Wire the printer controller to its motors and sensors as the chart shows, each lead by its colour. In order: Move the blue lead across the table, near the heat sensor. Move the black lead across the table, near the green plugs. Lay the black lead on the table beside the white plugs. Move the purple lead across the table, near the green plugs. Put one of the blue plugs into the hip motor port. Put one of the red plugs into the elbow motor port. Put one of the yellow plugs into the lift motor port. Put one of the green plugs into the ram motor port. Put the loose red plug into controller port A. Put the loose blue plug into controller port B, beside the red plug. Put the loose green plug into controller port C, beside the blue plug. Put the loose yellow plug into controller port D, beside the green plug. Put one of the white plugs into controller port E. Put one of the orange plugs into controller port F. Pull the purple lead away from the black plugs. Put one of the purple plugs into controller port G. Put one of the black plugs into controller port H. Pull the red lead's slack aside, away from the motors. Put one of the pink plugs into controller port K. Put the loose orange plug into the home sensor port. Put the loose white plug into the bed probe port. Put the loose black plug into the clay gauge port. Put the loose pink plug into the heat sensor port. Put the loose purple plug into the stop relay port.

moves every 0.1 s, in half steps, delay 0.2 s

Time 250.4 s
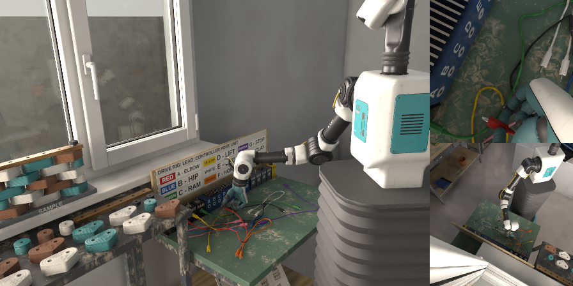C518 R502684583436572472551567554000t518535606i519556608m506545563r490543556l478542551e598619579

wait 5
R493498507
R481498516498498499500
R472502527498496499500
R467508530498496499500
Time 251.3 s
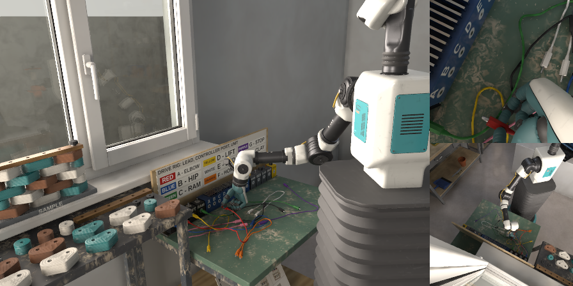C518 R502684584436572472552567554000t518535606i519556608m506545563r490543556l478542551e597619579

R465516532498496499500
R468520529
R475520522
R481516516501500498500
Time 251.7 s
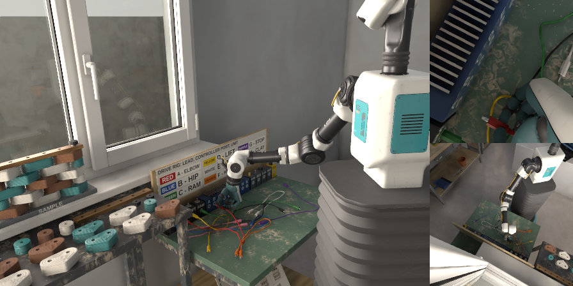C518 R495687590438572469551567554000t518535606i519556608m506545563r490543556l478542551e588617577

R486508512
R490502510500500500500
R491498509
R490496510
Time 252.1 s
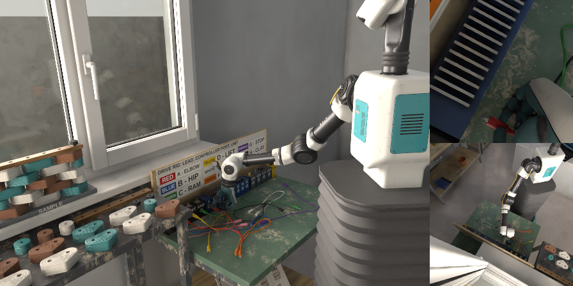C518 R491690594438572469551567554000t518535606i519556608m506545563r490543556l478542551e582616576

hold
R499496502
R500496500
hold
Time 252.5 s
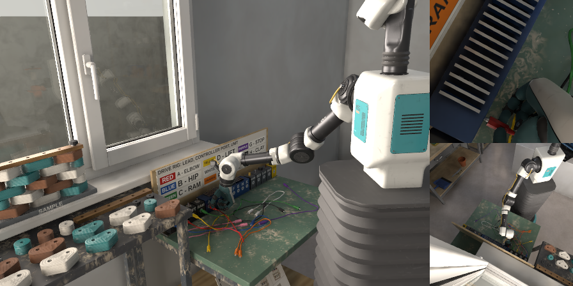C518 R490690595438572469551567554000t518535606i519556608m506545563r490543556l478542551e580615576

hold
R495496504498506496500
R490494508494512491500
R486492510492516490500
R485492511492514490500
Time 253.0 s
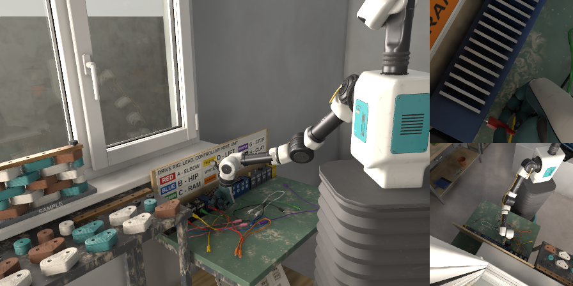C518 R489690595439573470553567552000t517535606i519556609m506545563r490543556l478542551e577614575

R484492513493510493500
R484492513496508495500
R485492511
R490494508500502500500
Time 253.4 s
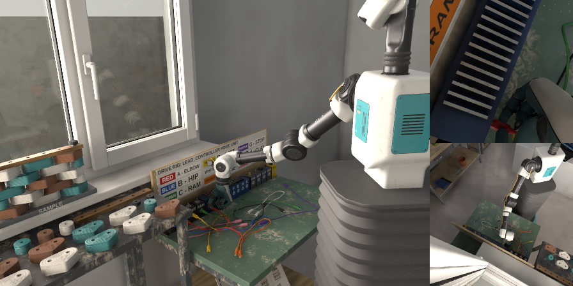C518 R488690597441575471561566544000t515536606i519556609m506545563r490543556l478542551e571610574

R495494504504496505500
R500496500506490509500t508522485
R504496498509486511500
R506496495508486510500
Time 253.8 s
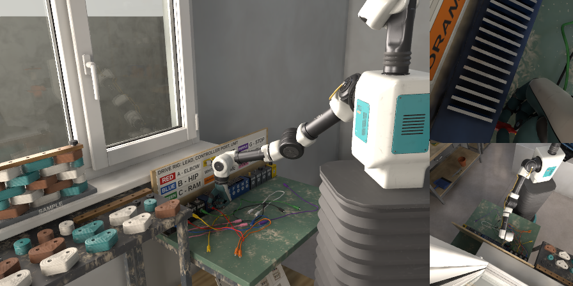C518 R488690597440575471561566544000t514536606i519556609m506545563r490543556l478542551e573611575

R505496496505490506500
hold
hold
hold
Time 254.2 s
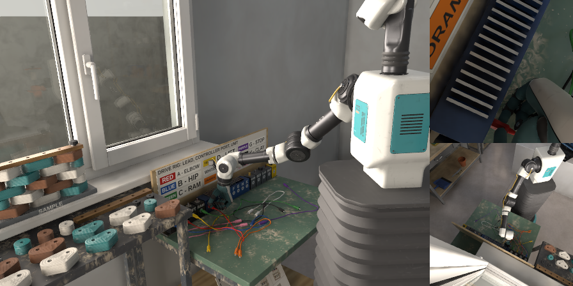C518 R488690597439573470554567552000t517535606i519556608m506545563r490543556l478542551e577613575

hold
R504496498
R505496496
hold
hold
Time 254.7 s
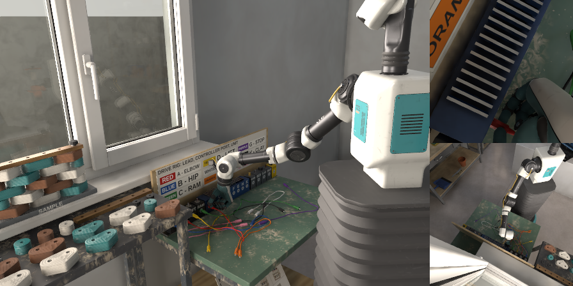C518 R488690597439573469553567552000t518535606i519556609m506545563r490543556l478542551e577613575

Rt503518489i504482487
Rt501506497i501493497
Rt500499500i500501500
R505496496t500497500i500503500
Rt500495500i500505499
Rt499491501i499510499m500499505r500500503l500499502
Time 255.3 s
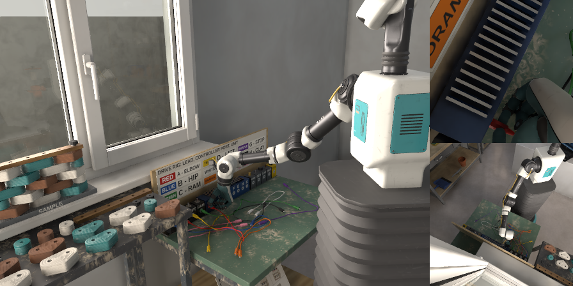C518 R488690597439573469553567552002t518534607i518557609m506545563r490543556l478542551e578613575

R501496498i499508499m500498507r500499504l501498505
Rt499499500i499504500m500498508r500498507l500499504
Rm500500506
Rt500503499m500501504r500500503l500500502
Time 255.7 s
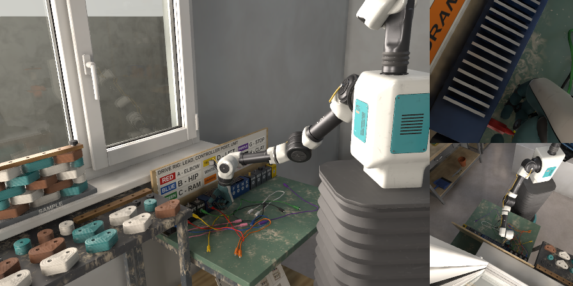C518 R489690596439573469554567552015t518525608i518566608m506543568r490542559l479540555e578613575

R504494498r500500502
R509490501r500500502
R515484506502496501500m500500501l500500502
R528476509507486505500
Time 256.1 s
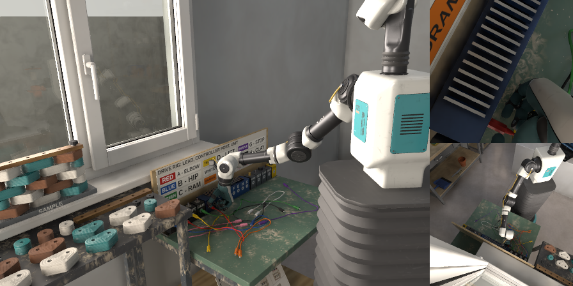C518 R489690596439573469554567552012t518528607i517566608m506543573r490541564l478540557e579614576

R540472509510474507500r500499501
R546478508516458509500
R543488501519448511500l501499501
R542498493522442510500
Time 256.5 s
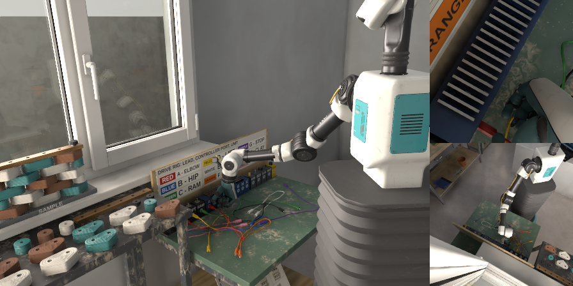C518 R495686598440573466545565561011t518528606i517566608m506543574r490540566l478540559e589614581

R541502487524440512500
R544502482525438510500
R545502478523440509500
R546500476526440508500
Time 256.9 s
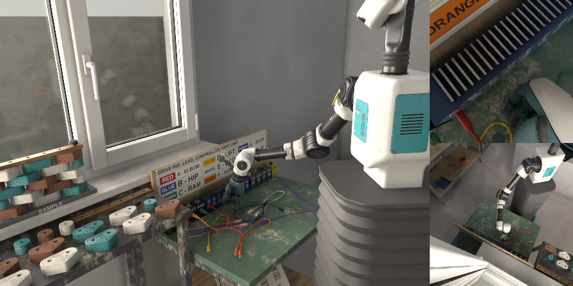C518 R503686597451575455511556582011t518528606i517566608m506543574r490540566l479539560e602614586

R544498475526440508500
R543496474526440508500
R541494473526442508500
R539494471527442507500
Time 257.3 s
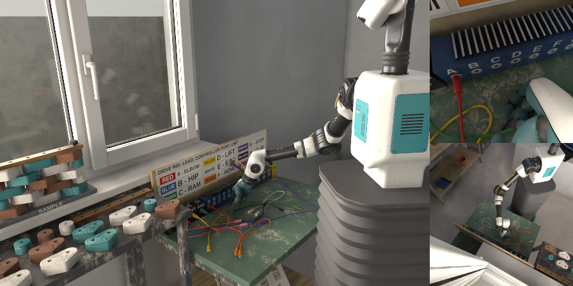C518 R513687592467581452473540587011t518528606i517566608m506543574r490540566l479539560e613611589

R541494470529442508500
R541494470529442508500
R541496470529442508500
R539496469529444508500
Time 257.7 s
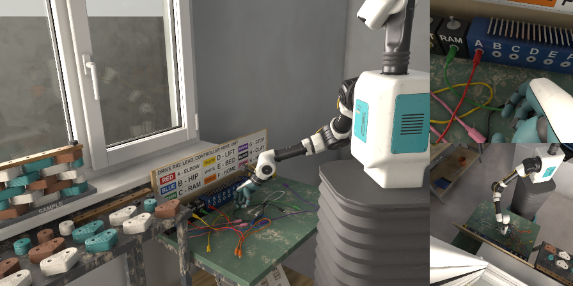C518 R522686587480588458438522575011t518528606i517566608m506543574r490540566l479539560e621607592

R537500467528448509500
R531508470523460509500
R521516473517470507500
R509518480509482504500
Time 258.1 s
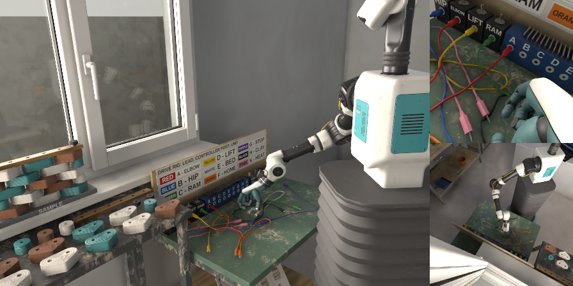C518 R529687582489595470413505549011t518528606i517566608m506543574r490540566l479539560e627604594

R503516485
R499508492
R499502494500500500500
hold
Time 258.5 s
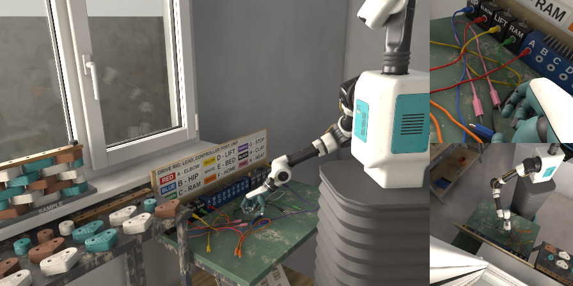C518 R531691579489596475408500540011t518528606i517566608m506543574r490540566l479539560e628607590

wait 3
R498496499
R497496498
hold
hold
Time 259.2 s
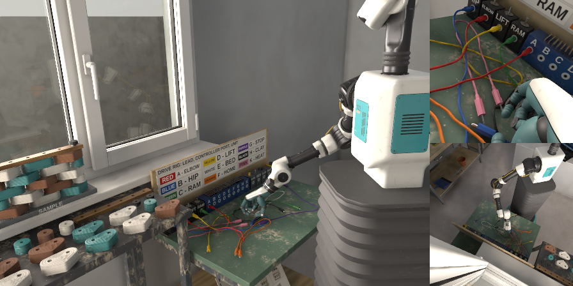C518 R531691579489596475408500540011t518528606i517566608m506543574r490540566l479539560e628607590

hold
R491500460
R483504427500502500500
R477512418
R482522446
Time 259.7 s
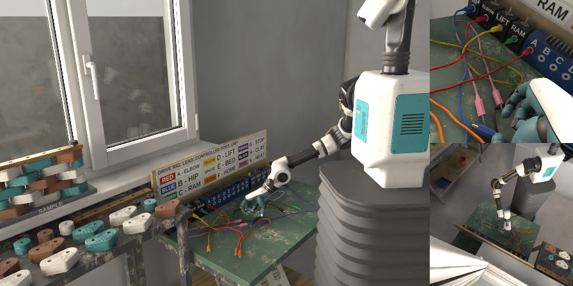C518 R530691574489596475408500540011t518528606i517566608m506543574r490540566l479539560e628611587

R489528473500502500500
R500526497500504500500
R506518512
R509508518
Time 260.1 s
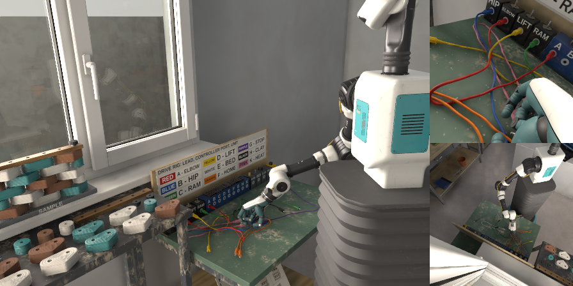C518 R527696565489596475409500542011t518528606i517566608m506543574r490540566l479539560e627618579

R510502524
R511498527
R512498525
R512498525
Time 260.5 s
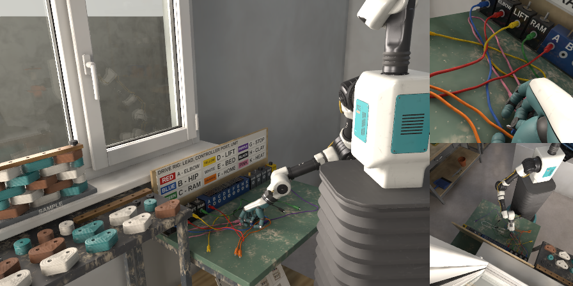C518 R529698569488596475409500542011t518528606i517566608m506543574r490540566l479539560e628617581

R510498521
R509498516
R504496508
hold
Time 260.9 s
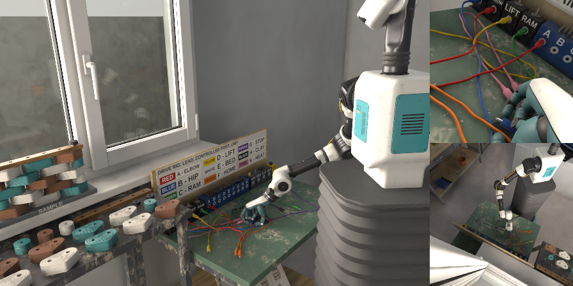C518 R531698574488596475409500542011t518528606i517566608m506543574r490540566l479539560e629614583

hold
hold
hold
hold
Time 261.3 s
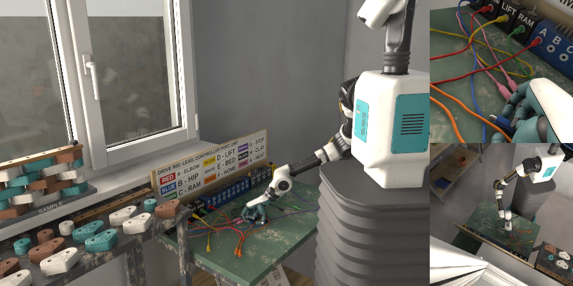C518 R531698575488596475409500542011t518528606i517566608m506543574r490540566l479539560e629614584

hold
hold
hold
hold
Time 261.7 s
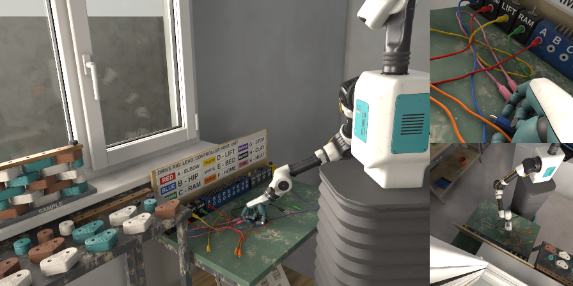C518 R531698575488596475409500542011t518528606i517566608m506543574r490540566l479539560e629614584

hold
R500498497
hold
R499498504
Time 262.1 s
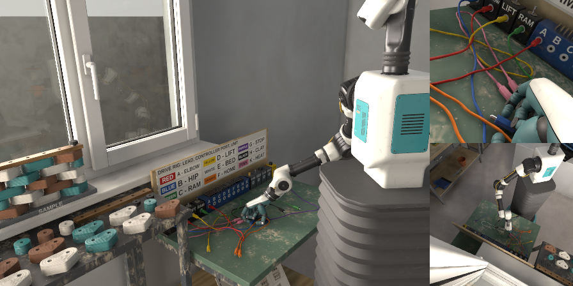C518 R531698575488596475409500542011t518528606i517566608m506543574r490540566l479539560e629614584

R499498509
R500498507
R499498502
Ri500499499
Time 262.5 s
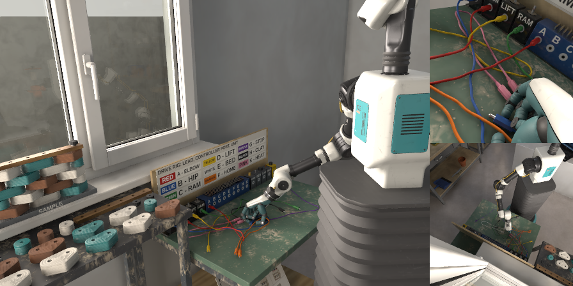C518 R531698576488596475409500542011t518528606i517566608m506543574r490540566l479539560e628614584

R500498497
hold
hold
R497498498t500505500i501496500
